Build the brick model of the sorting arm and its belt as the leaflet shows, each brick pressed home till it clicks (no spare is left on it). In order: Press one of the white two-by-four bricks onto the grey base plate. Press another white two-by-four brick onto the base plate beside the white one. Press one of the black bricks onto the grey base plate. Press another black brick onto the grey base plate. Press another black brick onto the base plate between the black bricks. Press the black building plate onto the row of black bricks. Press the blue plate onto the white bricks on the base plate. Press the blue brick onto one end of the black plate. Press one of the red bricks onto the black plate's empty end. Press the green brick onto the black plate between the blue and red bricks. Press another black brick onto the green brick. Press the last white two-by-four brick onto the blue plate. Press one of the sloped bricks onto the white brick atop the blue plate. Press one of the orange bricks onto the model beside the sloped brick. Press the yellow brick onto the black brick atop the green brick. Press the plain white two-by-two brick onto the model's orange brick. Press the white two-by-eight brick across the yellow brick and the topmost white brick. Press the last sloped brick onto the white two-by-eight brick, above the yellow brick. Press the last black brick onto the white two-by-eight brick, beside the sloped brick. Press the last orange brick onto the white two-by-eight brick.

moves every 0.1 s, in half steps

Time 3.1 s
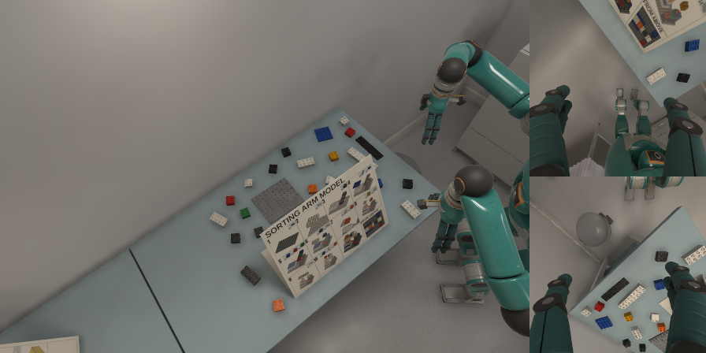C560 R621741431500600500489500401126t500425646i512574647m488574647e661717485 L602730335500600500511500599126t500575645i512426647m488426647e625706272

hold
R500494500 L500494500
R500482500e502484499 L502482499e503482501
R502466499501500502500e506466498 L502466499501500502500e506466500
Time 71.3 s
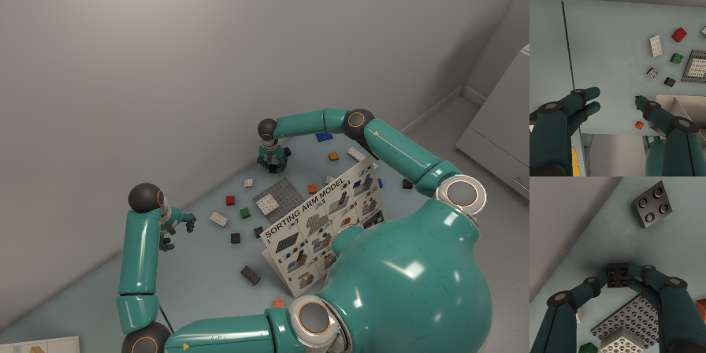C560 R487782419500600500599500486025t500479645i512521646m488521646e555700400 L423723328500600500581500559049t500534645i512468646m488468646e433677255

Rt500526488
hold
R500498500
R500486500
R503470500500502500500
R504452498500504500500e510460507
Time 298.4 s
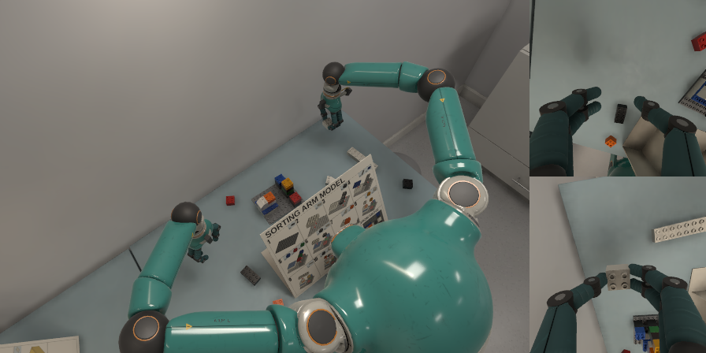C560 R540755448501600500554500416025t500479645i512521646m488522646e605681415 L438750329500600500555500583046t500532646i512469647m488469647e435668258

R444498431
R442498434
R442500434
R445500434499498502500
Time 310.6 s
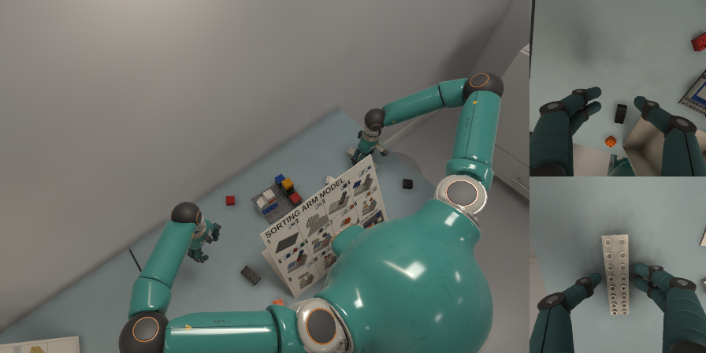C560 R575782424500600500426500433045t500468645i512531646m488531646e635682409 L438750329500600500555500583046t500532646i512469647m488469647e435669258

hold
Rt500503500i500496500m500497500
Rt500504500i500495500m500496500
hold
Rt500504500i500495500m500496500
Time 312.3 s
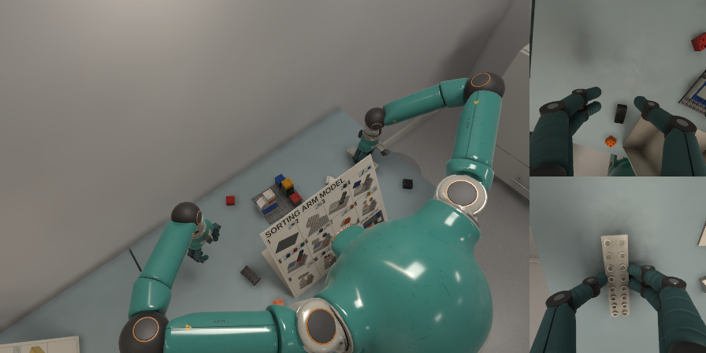C560 R575780424500600500426500433025t500478645i512520646m488521646e636681409 L438750329500600500555500583046t500532646i512469647m488469647e435669258

R500452500
R502438501
R499426502
R497416500
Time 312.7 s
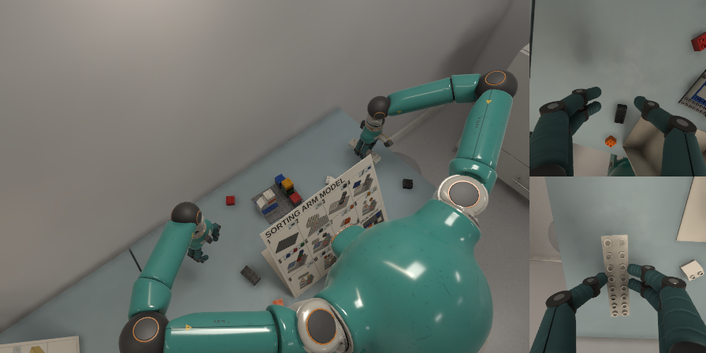C560 R575766424500600501426500433025t500478645i512520646m488521646e640677406 L438750329500600500555500583046t500532646i512469647m488469647e435669258

R494410498498498499500
R488416493498492499500
R463444482500482500500e480478503
R437476471500470500500
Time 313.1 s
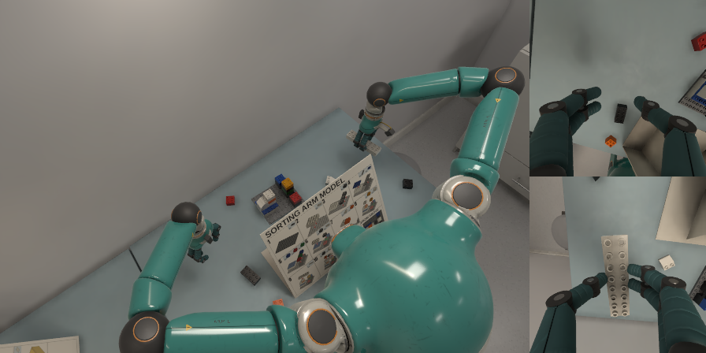C560 R569751421500600500433500426025t500478645i512520646m488521646e641672404 L438750329500600500555500583046t500532646i512469647m488469647e435668258

R422494467500464500500
R422502467498462499500e428492526
R422500467500462500500
R422498464500462500500
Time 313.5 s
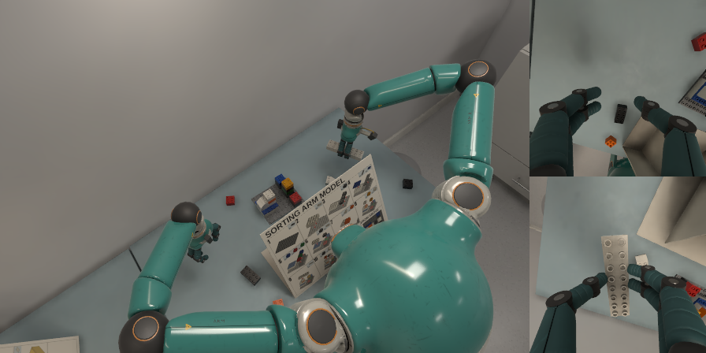C560 R552751414500600500457500410025t500478645i512520646m488521646e625670409 L438750329500600500555500583046t500532646i512469647m488469647e435668258

R424500465499462502500
R425498467499462502500e427496511
R427498468500464500500
R425496467502464501500
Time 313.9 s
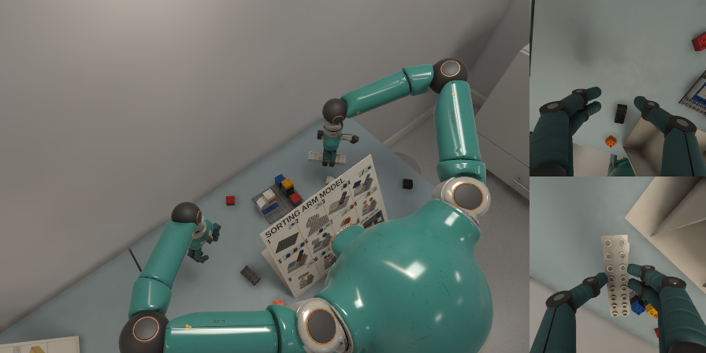C560 R536750406500600500483500401025t500478645i512520646m488521646e609670412 L438750329500600500555500583046t500532646i512469647m488469647e435669258

R426496465500462503500
R426500465500462500500
R422502464500462500500
R420502463499462502500e417504488
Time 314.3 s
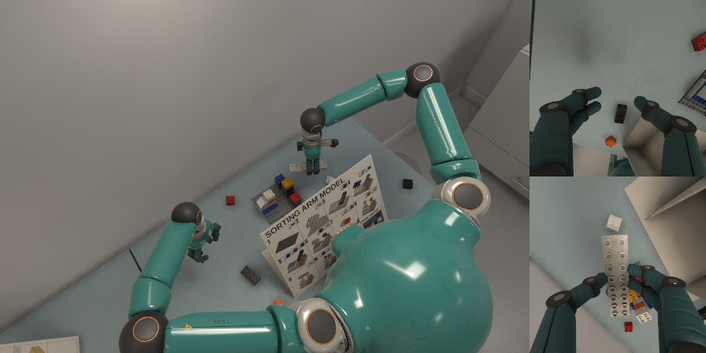C560 R519750398500600500512500401025t500478645i512520646m488521646e592672412 L438750329500600500555500583046t500532646i512469647m488469647e435668258

R422502464499462502500
R425500464502464501500
R426496465502464501500
R430500467500466500500
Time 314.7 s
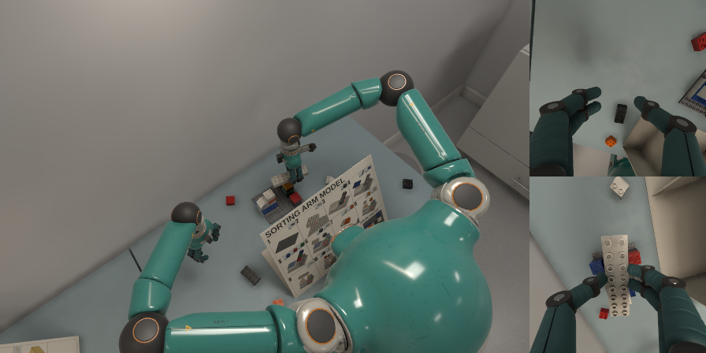C560 R503750391500600500539500408025t500478645i512520646m488521646e575673408 L438750329500600500555500583046t500532646i512469647m488469647e435669258

R436504472500468500500
R447510478500474503500
R465522486500484503500
R482532494500492500500
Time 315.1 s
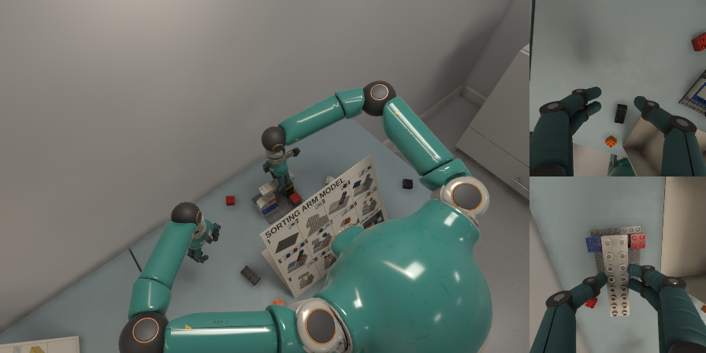C560 R493754386500600500554500416025t500478645i512520646m488521646e564677403 L438750329500600500555500583046t500532646i512469647m488469647e435669258

R494530498500496500500
R498520499
R500510500
R502508501
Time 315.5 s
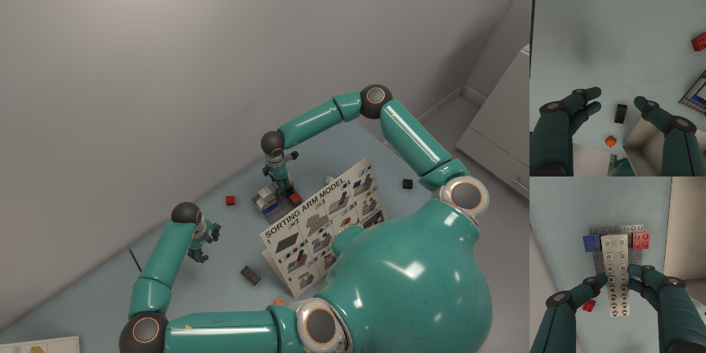C560 R492757386500600500555500416025t500478645i512520646m488521646e563680403 L438750329500600500555500583046t500532646i512469647m488469647e435669258

hold
hold
hold
R501502498
R500504497500502500500
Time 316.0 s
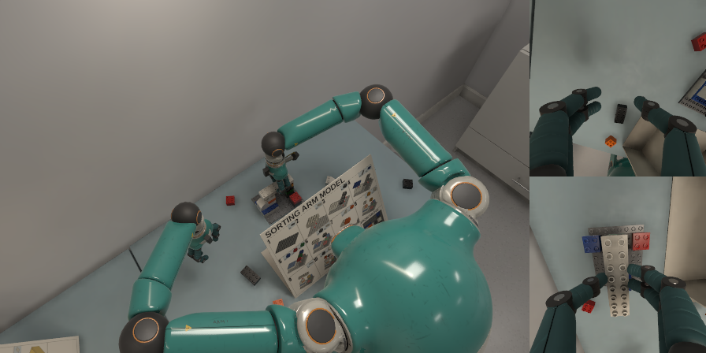C560 R492758386500600500555500416025t500478645i512520646m488521646e563681403 L438750329500600500555500583046t500532646i512469647m488469647e435669258

R501504498
R500504500
hold
hold
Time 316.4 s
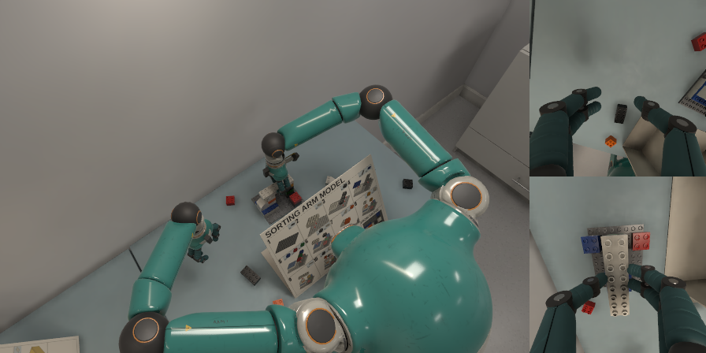C560 R492759386500600500554500416025t500478645i512520646m488521646e563681403 L438750329500600500555500583046t500532646i512469647m488469647e435669258

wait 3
R498500499
Rt500525489i500477491
R498500499
hold
R498502499
hold
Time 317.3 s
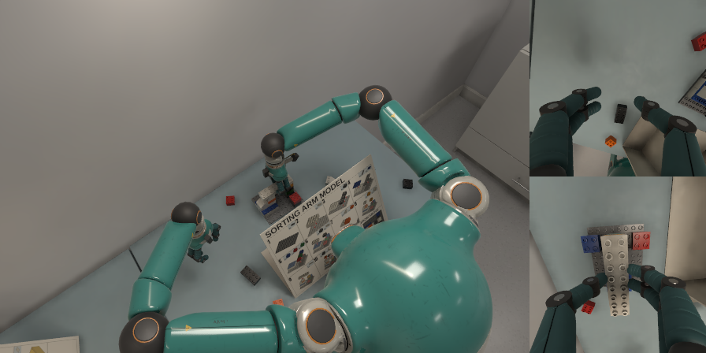C560 R492759386500600500554500416025t500478645i512520646m488520646e562681403 L438750329500600500555500583046t500532646i512469647m488469647e435669258

R500504500
hold
R500506500
hold
R500508500
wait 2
R500512500
R501514498
R501518498
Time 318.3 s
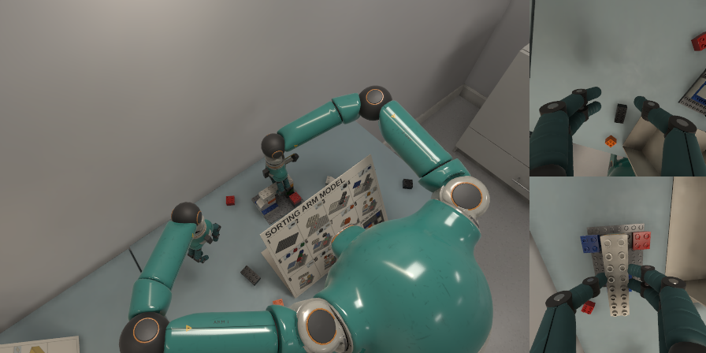C560 R492759386499600500554500416025t500478645i512520646m488520646e562681403 L438750329500600500555500583046t500532646i512469647m488469647e435669258

R500522500
R501524498
R501526498
R501526498
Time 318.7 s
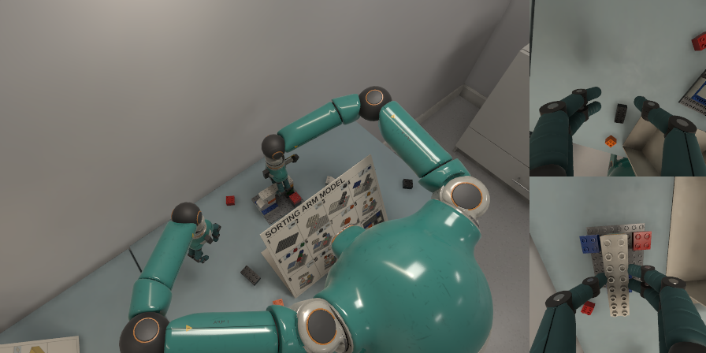C560 R492760386499600500554501416025t500478644i512519646m488520645e562682403 L438750329500600500555500583046t500532646i512469647m488469647e435669258

R500530500t500526488i500479492m500481493
R501532498
R501534498
hold
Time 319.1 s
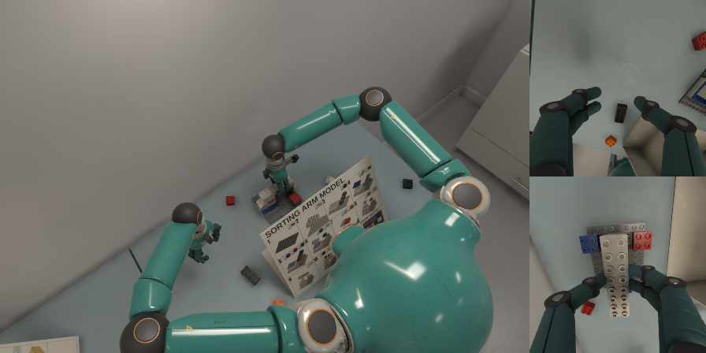C560 R492761386499600500554501416025t500478644i512520645m488520645e562682403 L438750329500600500555500583046t500532646i512469647m488469647e435669258

hold
hold
R501522498
R501514498
R500506500
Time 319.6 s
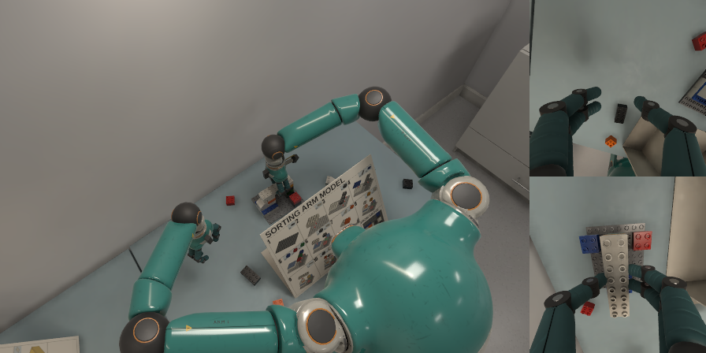C560 R492761386499600500554500416025t500478644i512520645m488520645e562682403 L438750329500600500555500583046t500532646i512469647m488469647e435669258

R500500500t500520493i500484495m500486496
R500500500t500507498i500494499m500495499
Rt500499500i500500499m500500499
Rt500498500i500502500m500502500
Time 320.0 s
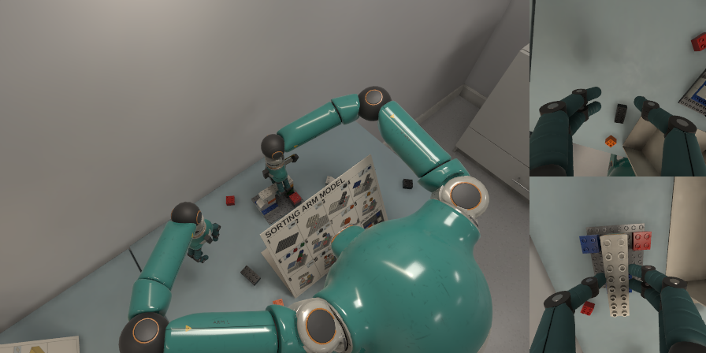C560 R492760386500600500554500416028t500476644i512521646m488521645e562682403 L438750329500600500555500583046t500532646i512469647m488469647e435669258

Rt500497500i500503500m500503500
Rt500497500i500504500m500504500
Rt500493500i500508500m500507500
Rt500495501m500506501
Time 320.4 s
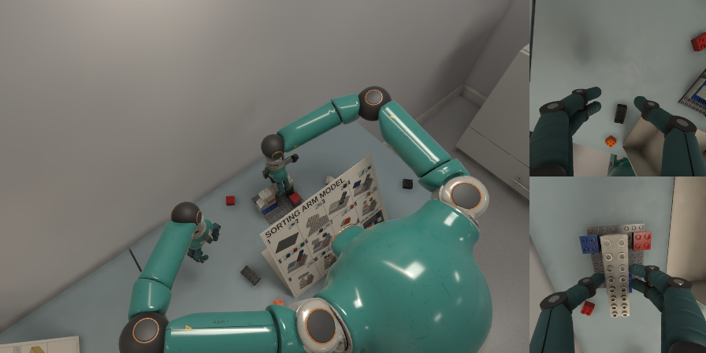C560 R492760386500600500554500416039t500471644i512527646m488527645e562682403 L438750329500600500555500583046t500532646i512469647m488469647e435669258

Rt500496501m500505501
hold
hold
Rm500501500
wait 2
R501488498t500501500
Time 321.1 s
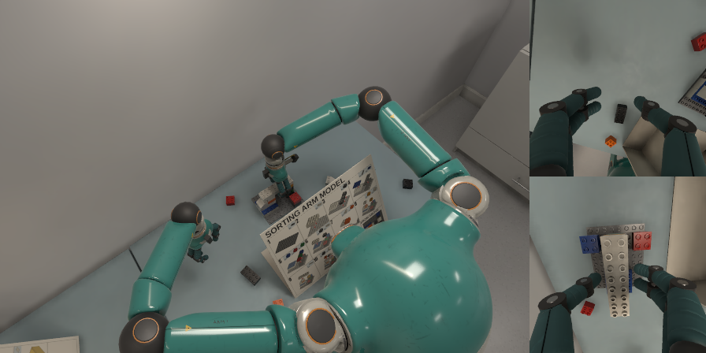C560 R492760386500600500554500416045t500468645i512530646m488530646e562682403 L438750329500600500555500583046t500532646i512469647m488469647e435669258

R503474500
R513464502500506500500
R528468509500514500500
R545480516500522500500
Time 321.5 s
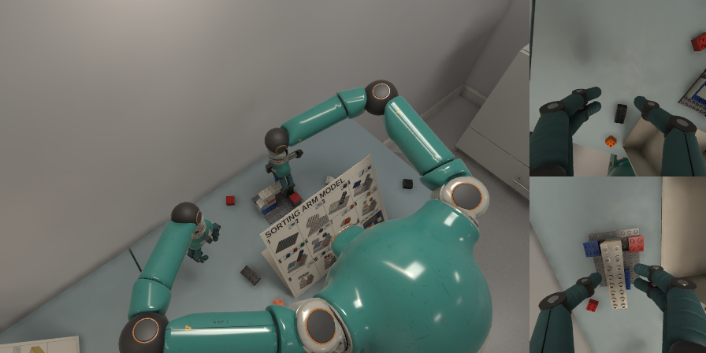C560 R496753387499600500548500412044t500469645i512530646m488530646e566678404 L438750329500600500555500583046t500532646i512469647m488469647e435669258

R559494522498530499500e552478521
R566504522498534499500
R569506521501536498500
R568502523500536500500
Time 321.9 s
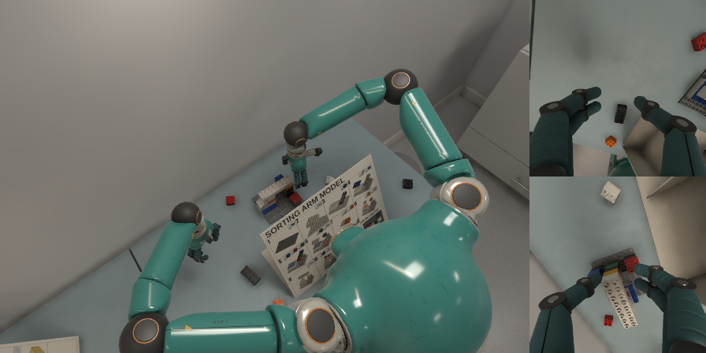C560 R510754392500600500524501403044t500469645i512530646m488530646e578674409 L438750329500600500555500583046t500532646i512469647m488469647e435669257

R568504523498534499500
R569506524498534499500
R565504523500534500500
R568504523500536500500
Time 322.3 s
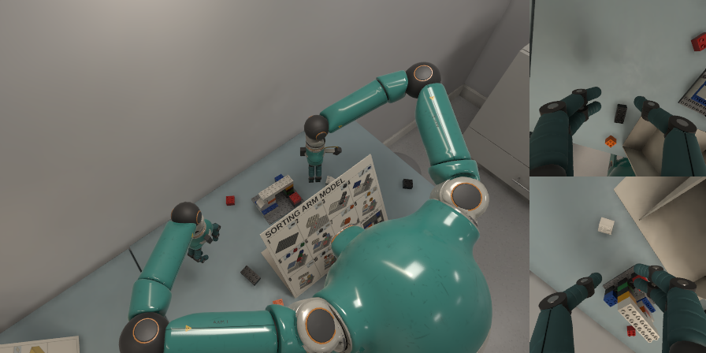C560 R523754396499600500502500400044t500469645i512530646m488530646e593672412 L438750329500600500555500583046t500532646i512469647m488469647e435669258

R572504521500536497500
R572508521500536497500e567492500
R564516521500532500500
R544540515500522500500
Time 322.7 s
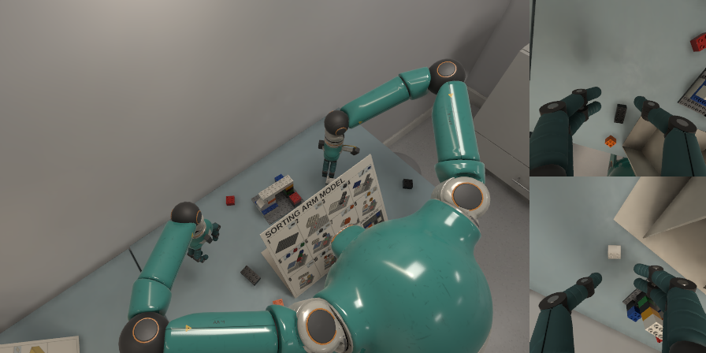C560 R539757401499600500473500404044t500469645i512530646m488530646e608671413 L438750329500600500555499583046t500532646i512469647m488469647e435669258

R522564507498512499500
R506566505
R500558503
R500548500
